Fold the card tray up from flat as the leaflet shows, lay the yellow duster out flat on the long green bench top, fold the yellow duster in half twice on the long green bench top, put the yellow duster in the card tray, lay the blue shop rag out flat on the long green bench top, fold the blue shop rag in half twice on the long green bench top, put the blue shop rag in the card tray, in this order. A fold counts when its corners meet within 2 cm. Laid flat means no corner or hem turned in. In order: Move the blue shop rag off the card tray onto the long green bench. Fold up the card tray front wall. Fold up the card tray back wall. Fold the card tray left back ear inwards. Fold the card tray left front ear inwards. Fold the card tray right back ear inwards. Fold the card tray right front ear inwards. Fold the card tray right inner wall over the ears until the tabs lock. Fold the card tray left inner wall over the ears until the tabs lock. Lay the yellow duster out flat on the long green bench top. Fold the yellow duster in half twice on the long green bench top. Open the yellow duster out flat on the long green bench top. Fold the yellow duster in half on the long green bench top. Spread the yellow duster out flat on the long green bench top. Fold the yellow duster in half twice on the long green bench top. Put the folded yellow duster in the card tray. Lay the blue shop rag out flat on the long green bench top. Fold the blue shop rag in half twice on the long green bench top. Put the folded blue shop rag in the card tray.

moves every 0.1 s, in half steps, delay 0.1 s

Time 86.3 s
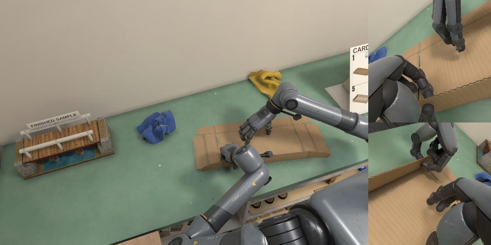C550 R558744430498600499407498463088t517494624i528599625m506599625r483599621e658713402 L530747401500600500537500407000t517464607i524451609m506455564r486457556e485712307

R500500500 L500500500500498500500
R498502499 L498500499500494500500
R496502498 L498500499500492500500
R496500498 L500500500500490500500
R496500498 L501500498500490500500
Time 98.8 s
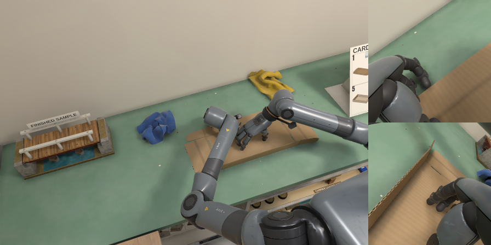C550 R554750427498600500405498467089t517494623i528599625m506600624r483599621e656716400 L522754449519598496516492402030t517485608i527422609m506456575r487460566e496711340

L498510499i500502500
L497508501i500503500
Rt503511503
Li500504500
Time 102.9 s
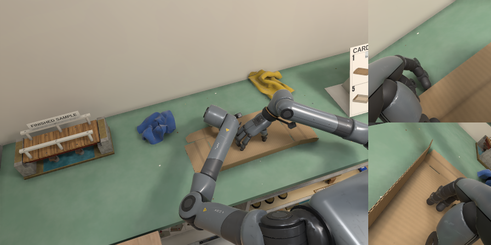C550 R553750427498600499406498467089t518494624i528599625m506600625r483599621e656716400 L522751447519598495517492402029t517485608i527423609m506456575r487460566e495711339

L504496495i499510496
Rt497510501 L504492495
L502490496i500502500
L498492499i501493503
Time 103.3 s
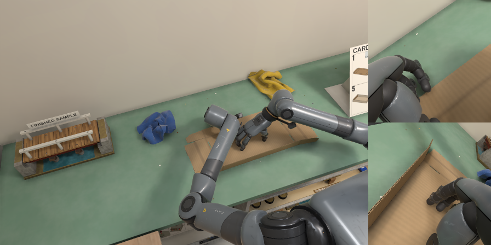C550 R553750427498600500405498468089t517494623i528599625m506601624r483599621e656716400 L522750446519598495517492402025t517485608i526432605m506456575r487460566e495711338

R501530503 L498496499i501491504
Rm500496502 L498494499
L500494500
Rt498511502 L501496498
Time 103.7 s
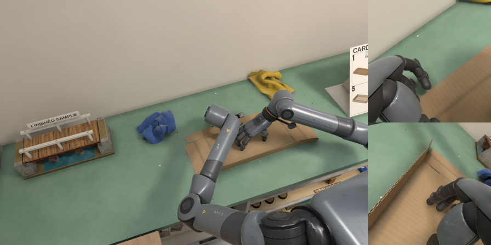C550 R553750427498600500405498468090t517493623i528599625m506600624r483599621e656716400 L523747445519598495516492402029t517485608i527424609m506456575r487460566e494711337

Rm500495501 L500496496i500499500
L500496496
L500498496
L502498496
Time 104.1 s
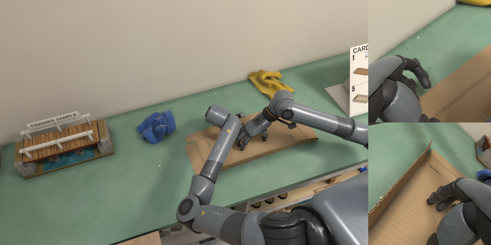C550 R553750427497600500405498468090t517493623i528599625m506600625r483599621e656716400 L523745443519598495516492402029t517485608i527423609m506456575r487460566e493711336

Rm500495501 L502498496
Rt498512502 L500498500
hold
L498502504
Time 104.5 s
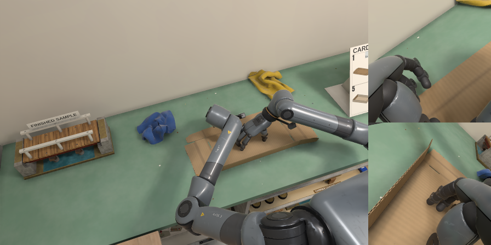C550 R553750427498600500405498468090t517493623i528599625m506600624r483599621e656716400 L524744442519598495516492402029t517485608i527423609m506456575r487460566e493711335

hold
hold
Rm500494502
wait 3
Rm500493501 L498506506
L497508507
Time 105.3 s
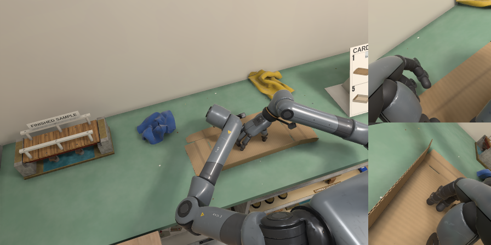C550 R553750427497600500405497468089t517493623i528599625m506600625r483599621e656716400 L524744441519598495516492402029t517485608i527423609m506456575r487460566e493711335

L496508509
hold
hold
L495506511500494500500
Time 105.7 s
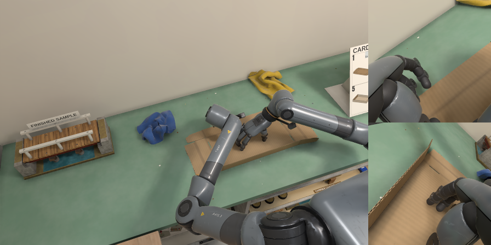C550 R553750427497600500405498468090t517493623i528599625m506600624r483599621e656716400 L524745442519598495516492402029t517485608i527423609m506456575r487460566e493711335

Rm500493501 L494506519500488500500
L494506526498484499500
L495506528498480499500
Rt499513502 L495508528500478500500
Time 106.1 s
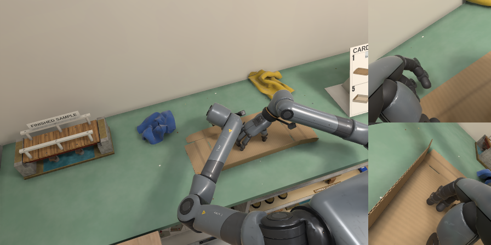C550 R553750427498600500405498468090t517493623i528599625m506600624r483599621e656716400 L523745445519598497524492403029t517485608i527423609m506456575r487460566e495711338

L493510527500480500500
L493520521500488500500
L496528514499494502500
Rm500492502 L498530506
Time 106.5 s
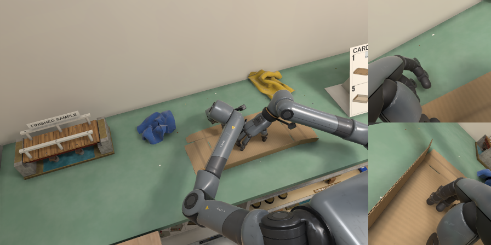C550 R553750427498600500405498468090t517493623i528599625m506600624r483599621e656716400 L522747450520598499536492407030t517485608i527423609m506456575r487460566e498712341

L498526504
L498522506
L498518506
R503532503m500492501
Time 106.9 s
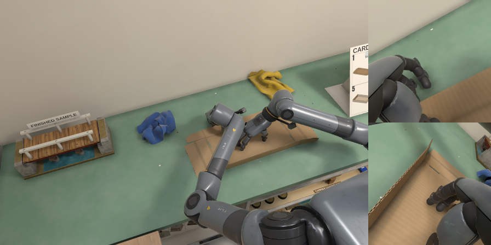C550 R553750427497600500405497468089t517493623i528599625m506600625r483599621e656716400 L522751450519598499537492408030t517485608i527423609m506456575r487460566e499713341

hold
hold
hold
Rm500492501 L498506506
L498508504
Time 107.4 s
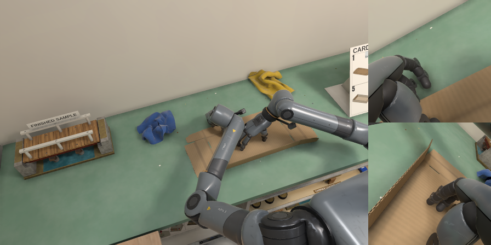C550 R553750427497600500405498468090t517493623i528599625m506600624r483599621e656716400 L522752450519598499537492408030t517485608i527423609m506456575r487460566e499713341

Rm500491501 L498510504
hold
Rt499514502 L498508506
L498508506
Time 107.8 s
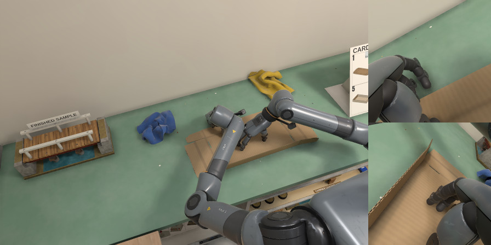C550 R553750427498600500405498468090t517493623i528599625m506600624r483599621e656716400 L522753450519598499537492408030t517485608i527423609m506456575r487460566e500713341

L498508504
L498508504
L498510506
L498510506
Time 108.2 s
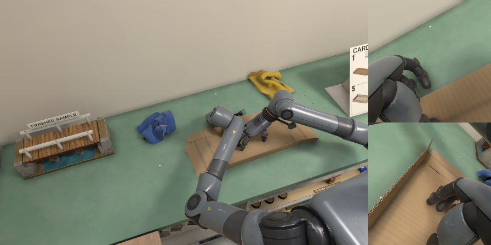C550 R553750427498600500405498468090t517493623i528599625m506600624r483599621e656716400 L522754450519598499537492408029t517485608i527423609m506456575r487460566e500714341

L498504504
hold
hold
Rm500491502
Rt499515502
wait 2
Rm500490501 L498506504
L499508502
L500508500
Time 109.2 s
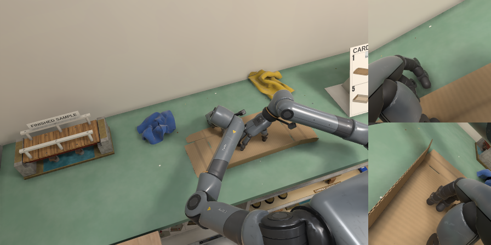C550 R553750427497600500405497468089t517493623i528599625m506600625r483599621e656716400 L522754450519598499537492408030t517485608i527423609m506456575r487460566e500714341

L500510500
L500510500
L501510498
Rt499515502m500490501 L501510498
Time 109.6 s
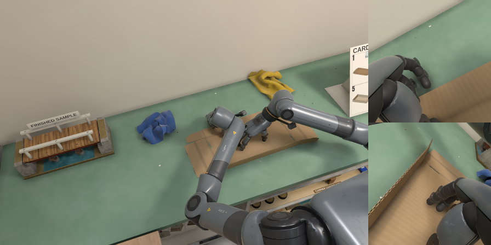C550 R553750427497600500405498468090t517493623i528599625m506600625r483599621e656716400 L523754449519598500537493408030t517485608i527422609m506456575r487460566e500714340

L500510500i500500501
Rt499516502 L500510500
L501510498
L499512497
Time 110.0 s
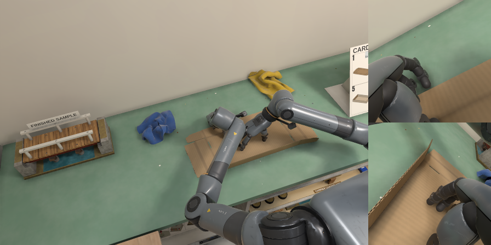C550 R553750427497600500405498468090t517493623i528599625m506600625r483599621e656716400 L523754448519598500537493408030t517485608i527422609m506456575r487460566e499715339

Rm500489501 L499510497
L499510497
L500512500
L500512500
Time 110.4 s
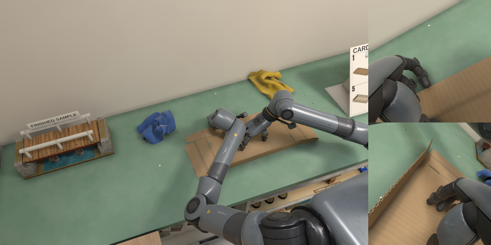C550 R553750427497600500405498468090t517493623i528599625m506600624r483599621e656716400 L523754447519598500537493407030t517485608i527421609m506456575r487460566e499715338

Rt499517503 Li500502501
hold
hold
L499512502i500503500
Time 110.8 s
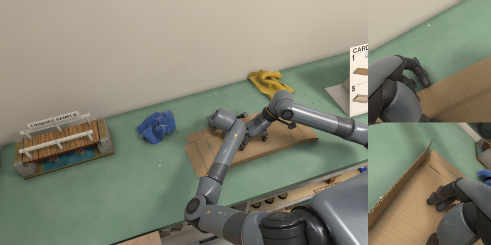C550 R553750427497600500405498468089t517493624i528599625m506600624r483599621e656716400 L524754447519598500537493408031t517485608i527421609m506456575r487460566e499715338

Li500504500
hold
Rt499516502
Li500504500
L500510500i500505500
Rt499515502 L501512498
Rm500488501 L501512498
L502512496
Li499506499
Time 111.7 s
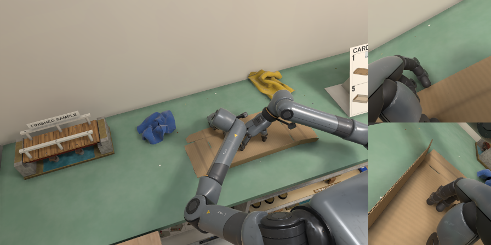C550 R553750427498600500405498468089t517493624i528599625m506599624r483599621e656716400 L524753447519598500538493408031t517485608i527420610m506456575r487460566e499715338

Li499507499
L501512498i499508499
hold
Li499509498
Li499510498
hold
Rm500489502 Li499511498
L498504504500500500500
L500504500498500499500i499511497
L500504496i499511497
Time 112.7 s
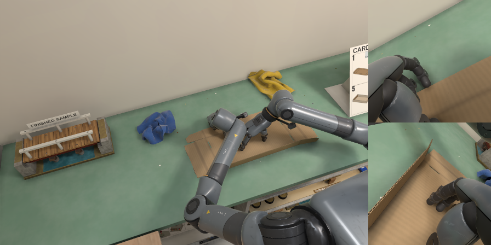C550 R553750427497600500405497468089t517493624i528599625m506599625r483599621e656716400 L523753447519598500538493408030t517485608i527421610m506456575r487460566e499715338

L500502494
L502498494i499511496
R505530504 L502496494i499512496
L502496496498502499500i499512495
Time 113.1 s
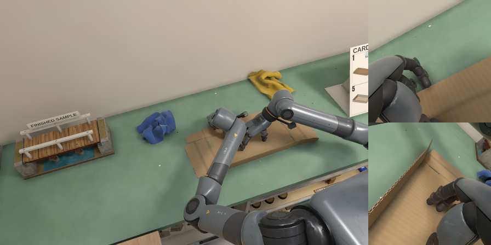C550 R553750427497600500405497467089t517493624i528599625m506599625r483599621e656716400 L524752447519598500538493408031t517485608i527420610m506456575r487460566e499715338

L502496496i499513495
L502496494
Rm500488501 L502496494i499513495
L503496493i499514495
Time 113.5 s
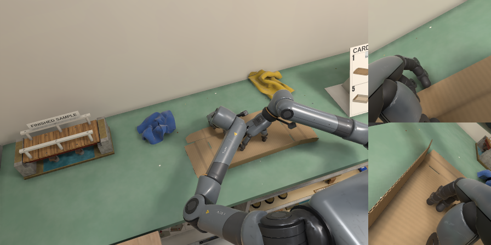C550 R553750427497600499406497467089t517493624i528599625m506600625r483599621e656716400 L523751446519598500537492408031t517485608i527420610m506456575r487460566e498714338

L505496493
L502494494i500503499
L499496502i501492503
L499498502i501490504
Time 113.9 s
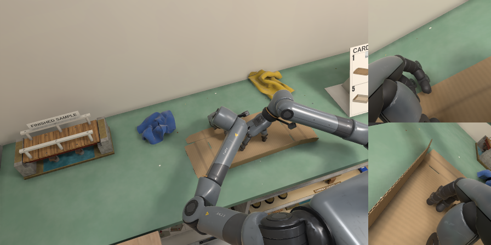C550 R553750427497600500405497467089t517494624i528599625m506599625r483599621e656716400 L524749444519598499537492408024t517485608i526433605m506456575r487460566e498715337

R502532505m500489501
L497502503
hold
Li500499500
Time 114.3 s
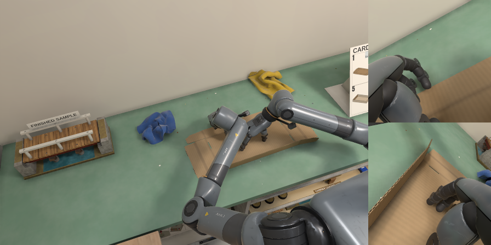C550 R553750427497600500405497467089t517493624i528599625m506599625r483599621e656716400 L524748444519598499537492408029t517485608i527423609m506456575r487460566e497714337

hold
hold
L498504510497498497500
L496502514495498491500
Rm500490501 L494502519492498488500
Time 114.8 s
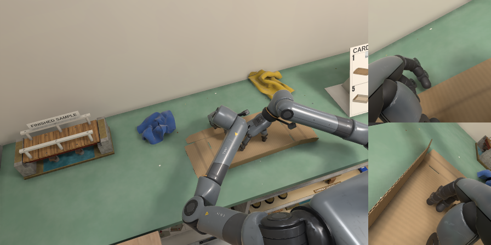C550 R553750427497600500405497467089t517493624i528599625m506599625r483599621e656716400 L524748444521598499538491408030t517485608i527423609m506456575r487460566e497714337

L495502522491496485500
L495502524491496485500
L493502521491496485500
L493506521491496485500
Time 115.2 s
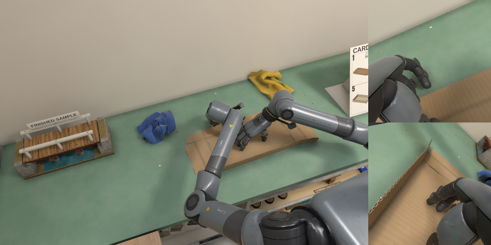C550 R553750427497600500405497467089t517493624i528599625m506599625r483599621e656716400 L524747448531595493538481410030t517485608i527423609m506456575r487460566e499713341

L494510519493496486500
L496516516495498491500
L498522510
L500522506
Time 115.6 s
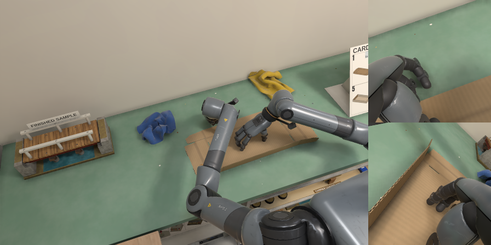C550 R553750427497600500405497467089t517493624i528599625m506599625r483599621e656716400 L524749450539592490538474411030t517485608i527423609m506456575r487460566e501711345

Rm500491501 L498518506
hold
hold
L498506504
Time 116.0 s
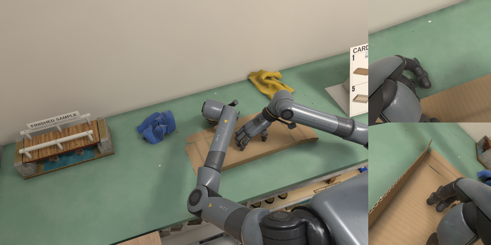C550 R553750427497600500405498467089t517493624i528599625m506599625r483599621e656716400 L524751450538592490538474411030t517485608i527423609m506456575r487460566e502712345

hold
Rt499514502
hold
R504534506
R504536506
R504538506
Rm500492501
R504540506
Rt499515502
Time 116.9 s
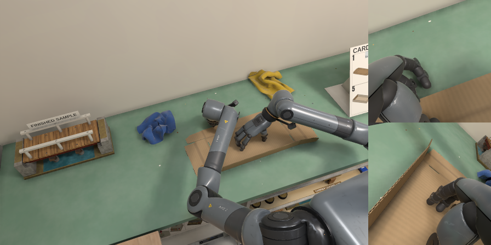C550 R553750427498600500405498467089t517493623i528599625m506599624r483599621e656716400 L524751450538592490539474411030t517485608i527423609m506456575r487460566e501712345

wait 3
L497508507
Rm500493502 L497510507
L498510506
Rt499516502 L498510506
hold
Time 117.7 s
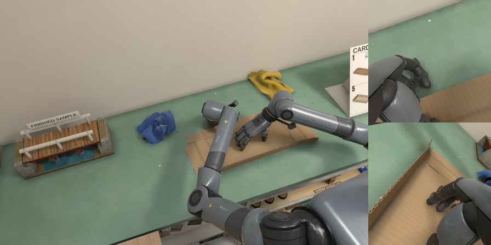C550 R553750427498600500405498467089t517493623i528599625m506599624r483599621e656716400 L524751450538592490538474411030t517485608i527423609m506456575r487460566e502712345

L498510506
Rm500493502 L498510506
L497510507
L497510507
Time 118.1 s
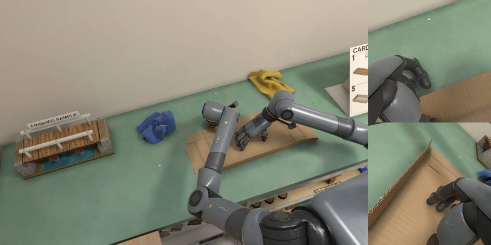C550 R553750427498600500405498467089t517493623i528599625m506599624r483599621e656716400 L524752450538592490538474411030t517485608i527423609m506456575r487460566e502713344

hold
L498512506
Rt499516502
L497506507
hold
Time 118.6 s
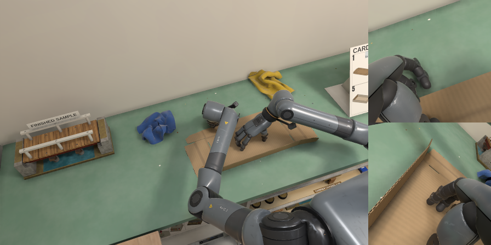C550 R553750427497600500405498468089t516494623i528599625m506599624r483599621e656716400 L524753450538592490539475411029t517485608i527423609m506456575r487460566e502713344

hold
Rm500493502
hold
Li500499501
L496508505
L497508503
L497510501i500499500
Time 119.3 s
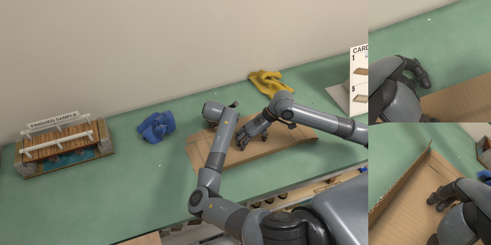C550 R553750427497600500405498468089t516494623i528599625m506599625r483599621e656716400 L524752450538592490538474411029t517485608i527423609m506456575r487460566e502713345

R502542505t500516503 L497510501i500499500
L499512502
L499512502
Rt500516502m500494501 L500512500
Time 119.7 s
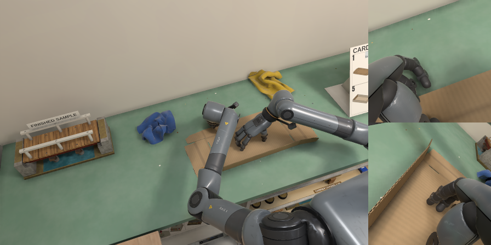C550 R553750427497600500405497468088t517494624i528599625m506599625r483599621e656716400 L524752449538592491539475411030t517485608i527422609m506456575r487460566e502713344

L498512499
L498512499i500501500
Rt500515502 L498512499
L500512500
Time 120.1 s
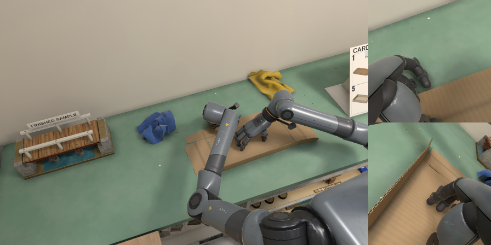C550 R553750427498600500405498468089t517494624i528599625m506599624r483599621e656716400 L524752448538592491539475411030t517485608i527422609m506456575r487460566e501713343

Rm500494502 L500512500
L500512500
L500512500i500501501
L500512500
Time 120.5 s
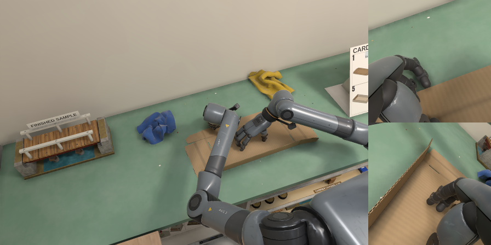C550 R553750427498600500405498467089t517493624i528599625m506599624r483599621e656716400 L525753447538592491539475411030t517485608i527422609m506456575r487460566e501714342

L501512498
L501514498496500498500
Rm500495502 Li500503500
Li500504500
Li499505500
L500514500
Li499506500
hold
Li499507500
hold
Li499508499
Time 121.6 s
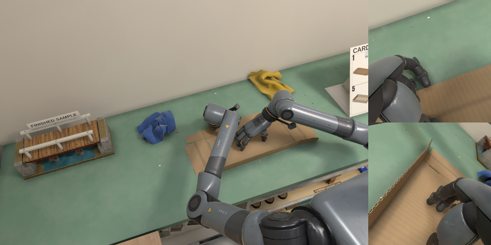C550 R553750427497600500406498467089t517494624i528599625m506599624r483599621e656716400 L525752447538592491539475411031t517485608i527420609m506456575r487460566e501714341

L501514498
L502514496i499508499
L502514494i499509499
L503514493
R504540506 L503516493i499510498
L503516493i499512498
